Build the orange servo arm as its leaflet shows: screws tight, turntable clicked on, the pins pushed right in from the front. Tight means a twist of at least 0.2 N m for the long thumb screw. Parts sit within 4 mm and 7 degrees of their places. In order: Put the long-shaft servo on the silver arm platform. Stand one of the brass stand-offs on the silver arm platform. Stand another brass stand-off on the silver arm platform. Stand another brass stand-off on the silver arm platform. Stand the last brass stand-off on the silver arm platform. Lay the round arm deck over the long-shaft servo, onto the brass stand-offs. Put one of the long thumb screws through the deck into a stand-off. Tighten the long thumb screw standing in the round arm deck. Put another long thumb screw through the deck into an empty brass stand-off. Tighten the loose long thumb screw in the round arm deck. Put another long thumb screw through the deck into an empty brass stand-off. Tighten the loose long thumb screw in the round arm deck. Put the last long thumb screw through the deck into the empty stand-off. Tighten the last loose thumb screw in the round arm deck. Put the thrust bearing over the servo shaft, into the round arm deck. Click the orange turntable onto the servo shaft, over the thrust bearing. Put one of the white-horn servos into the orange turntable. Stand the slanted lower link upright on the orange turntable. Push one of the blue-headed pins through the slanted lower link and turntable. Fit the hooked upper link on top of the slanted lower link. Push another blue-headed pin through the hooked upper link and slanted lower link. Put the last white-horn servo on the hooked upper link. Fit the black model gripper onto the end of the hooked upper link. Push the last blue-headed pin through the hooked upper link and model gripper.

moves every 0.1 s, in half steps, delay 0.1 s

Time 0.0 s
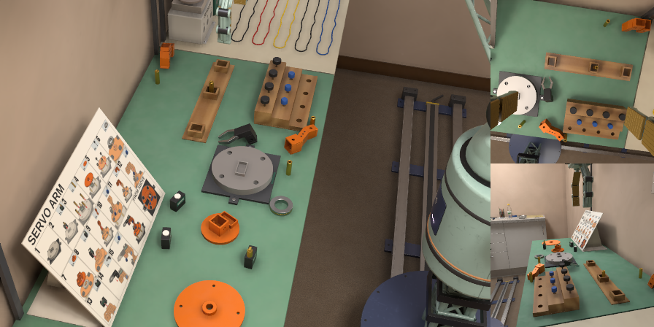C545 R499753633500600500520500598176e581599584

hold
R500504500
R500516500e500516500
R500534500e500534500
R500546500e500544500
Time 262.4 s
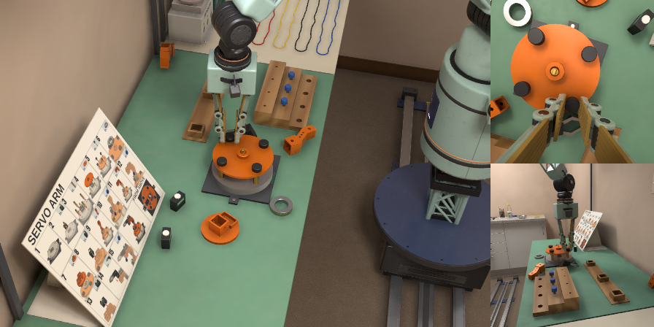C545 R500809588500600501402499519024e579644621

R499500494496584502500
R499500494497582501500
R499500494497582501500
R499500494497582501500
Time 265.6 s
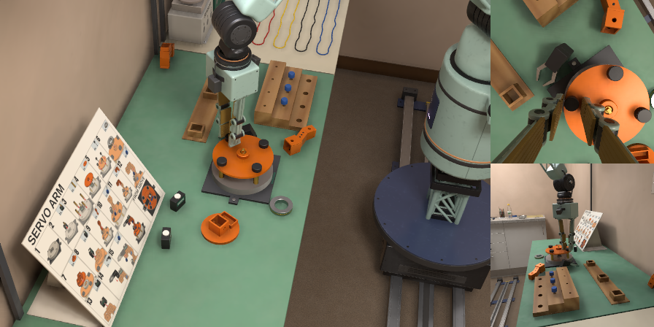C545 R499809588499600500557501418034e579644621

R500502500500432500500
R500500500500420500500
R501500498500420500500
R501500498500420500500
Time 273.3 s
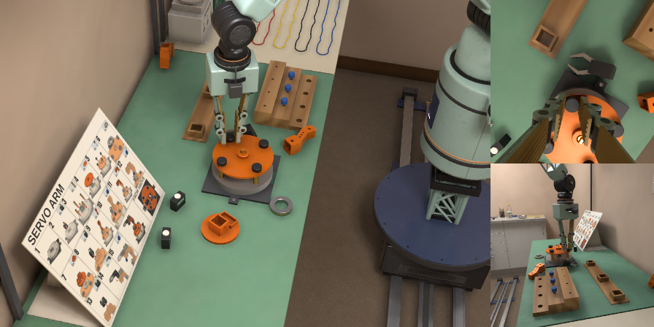C545 R499810588499600500600501504025e579644621

R499498497499542502500
R499498497500522500500
R499498497500510500500
hold
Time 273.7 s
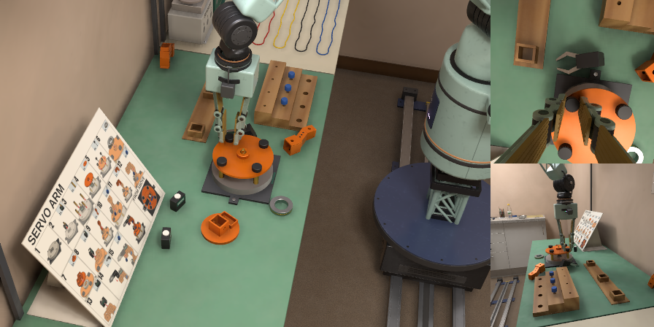C545 R499810588499600501598501479024e579644621

hold
R499498497497516501500
R499498497497530501500
R498498499500524500500
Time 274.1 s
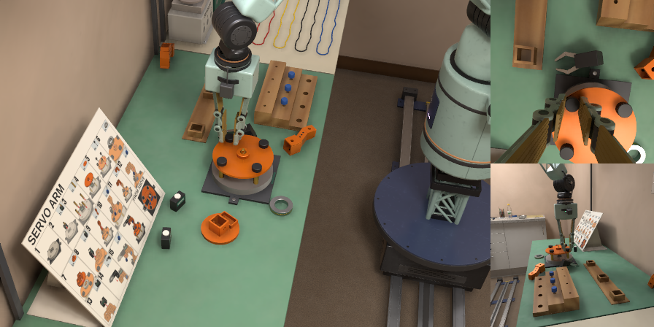C545 R499810588499600500596501471025e579644621

hold
hold
R501498498499516502500
R501498498499530502500
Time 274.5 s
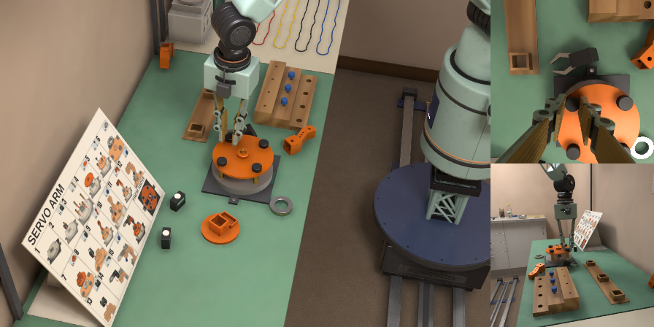C545 R499810588500600500593501463024e579644621

R502498501500524500500
hold
hold
R502498501500502500514
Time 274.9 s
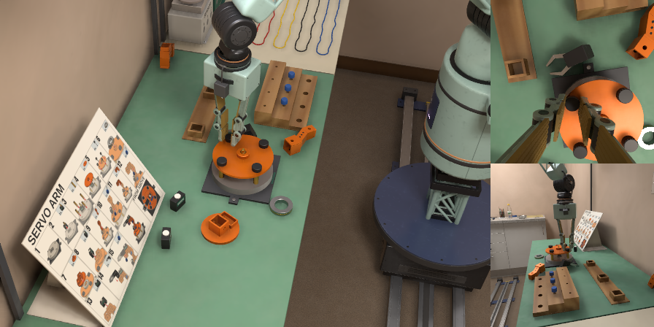C545 R499810588499600500587501452024e579644621

R502498501500502500510
hold
hold
R500498500
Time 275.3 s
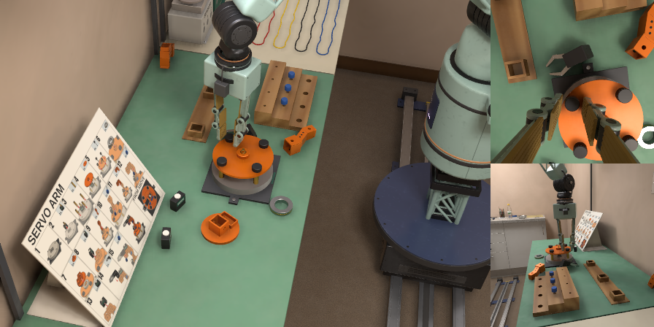C545 R499809588499600500587501451035e579644621

R501494498
R501484498
R502470497500498500500
R507460493500496500540
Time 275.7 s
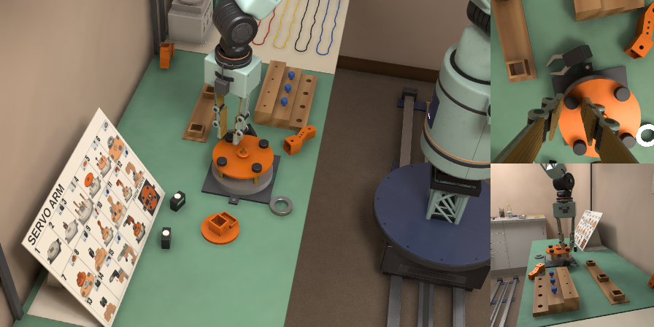C545 R499806588499600500587501451035e581642621

R519462479500488500540
R530472465500480500540
R539486451501474498535
R545494441501468498500
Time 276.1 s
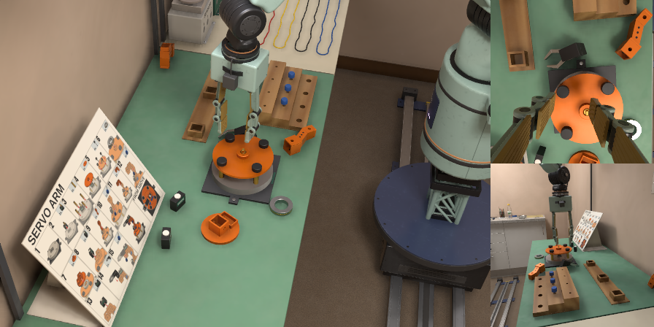C545 R505799581498600500593501464078e587638619

R547500438499466497500
R550500437499466497500
R551502440499466497500
R554502442499466497500
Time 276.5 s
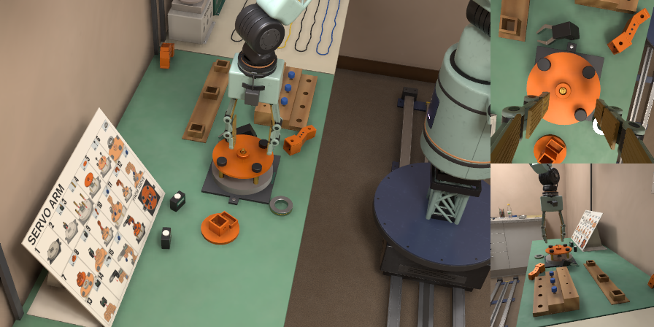C545 R516800567499600501599501489084e593637611

R550502444498466499500
R547508445498466499500
R542520449499470497500
R541538451499472497500
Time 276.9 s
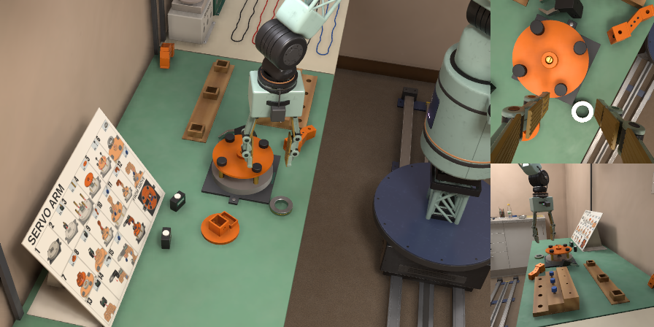C545 R526802555499600501599501514084e598637604

R537558457499476497500
R531572467498482499500
R518574476497486498500
R510562480496490500500
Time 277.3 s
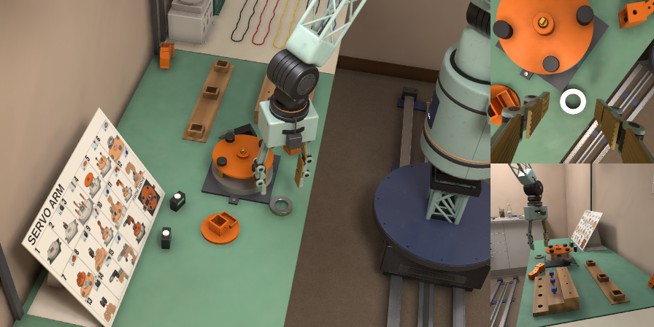C545 R533816547500600501596499529084e595644595

R504542491497496501500
R502522497
R502508501
hold
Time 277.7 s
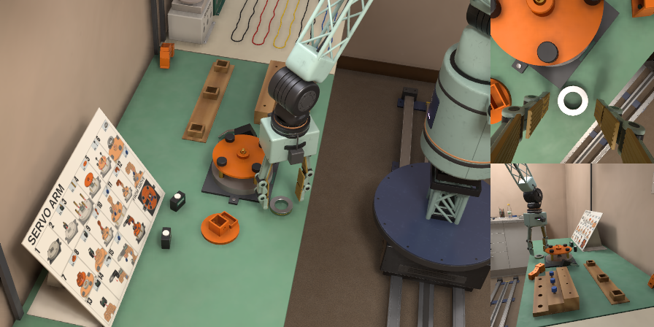C545 R533822546500600501595500531084e593647592

hold
R500500500
R500502500
R500506500
R499514502
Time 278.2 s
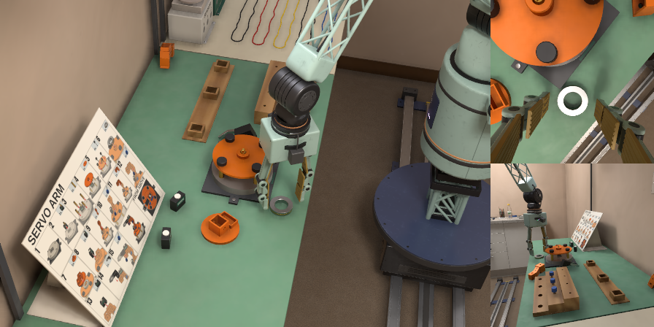C545 R533822546500600500595500531084e593647592

R501520503
R502524501
R500518500
R498512499
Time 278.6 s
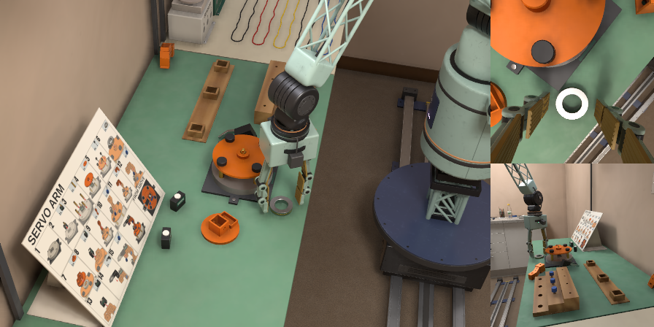C545 R534827546500600500595500531084e591650591

hold
hold
R500500500500500500464
hold
hold
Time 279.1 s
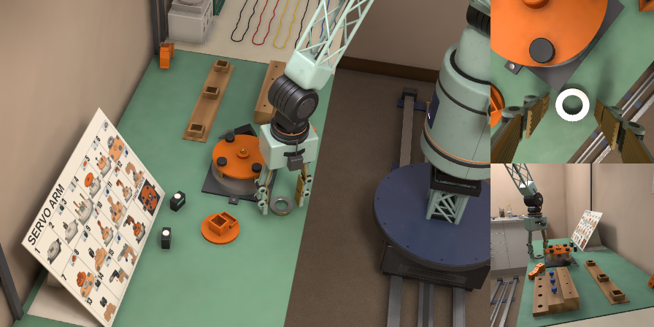C545 R533828546500600500595500531083e591650591

hold
hold
hold
hold
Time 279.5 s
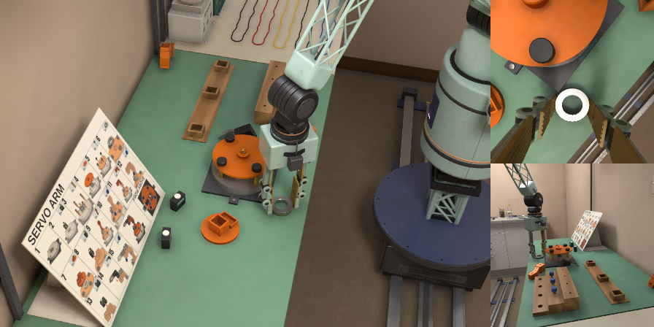C545 R533828546500600500595500531058e591650591

hold
R500492500
R500482500
R497464501
R492448505
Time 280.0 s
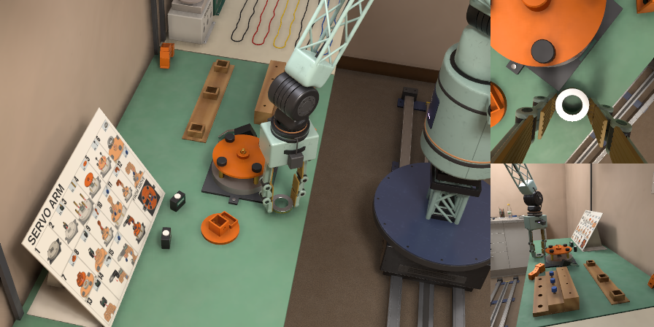C545 R533824546500600500595500531058e592648592

R487430516501504498500
R482422524501506498500
R474420533501508498500
R468426542501510498500
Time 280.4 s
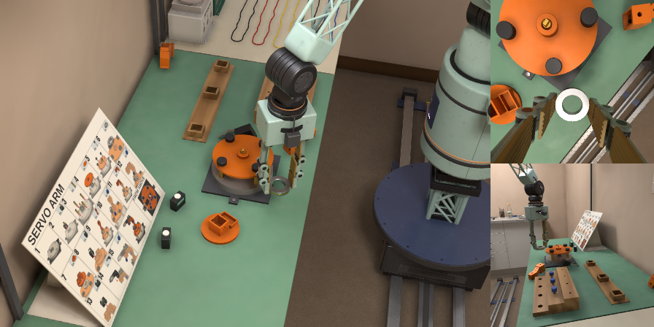C545 R529808551500600500596500527058e597639600

R457442548501512498500
R445462555500514500500
R438486563502518501500
R439502565502518501500
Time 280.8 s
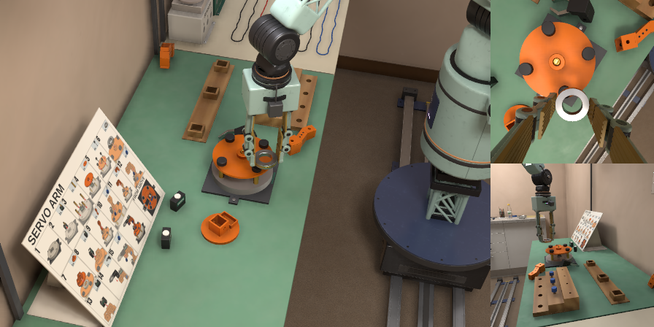C545 R518799563501600499599500516058e594637610

R445510560502516501500
R453512551502514501500
R469512533
R484514518502504504500
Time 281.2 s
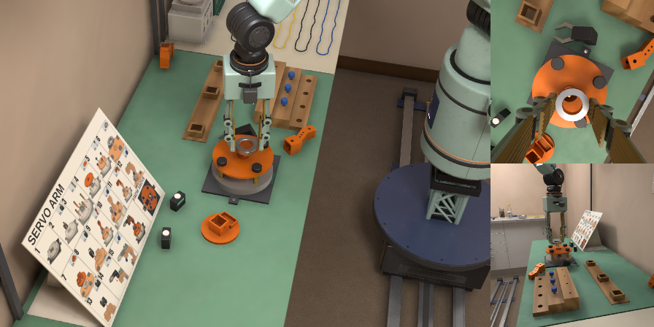C545 R508801574502600499600498507058e587640615

hold
R499502502
hold
hold
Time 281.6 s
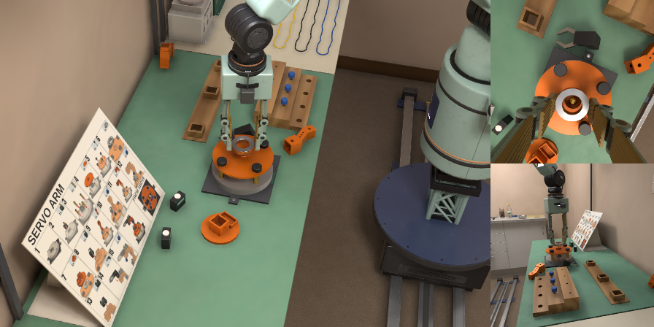C545 R508802575500600500600500506058e587640615

R500502500
R501506498
R501512498
R501514498
R501514498
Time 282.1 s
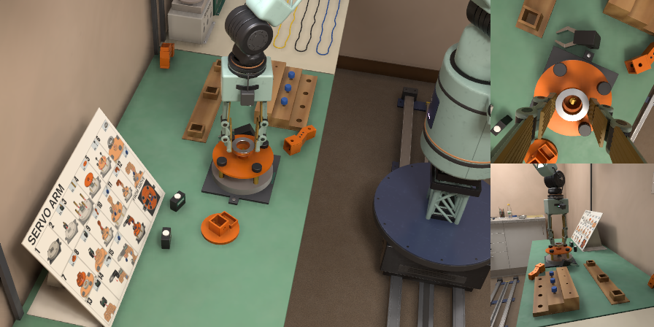C545 R508804574500600500600500506058e586641614

R503514499500500500500
R503514499
R500514500
R500514500
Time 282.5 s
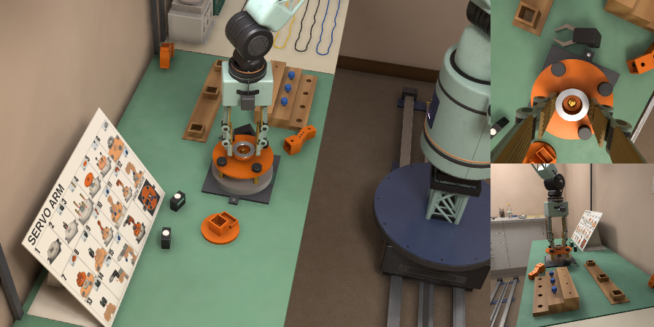C545 R508807574500600500600500506058e585642613

R500512500
hold
hold
R502502501500500500515
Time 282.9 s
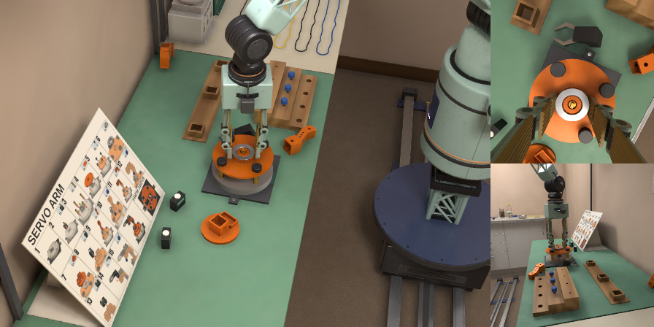C545 R508809574500600500600500506058e584643613

R500502500501500498513
hold
hold
hold
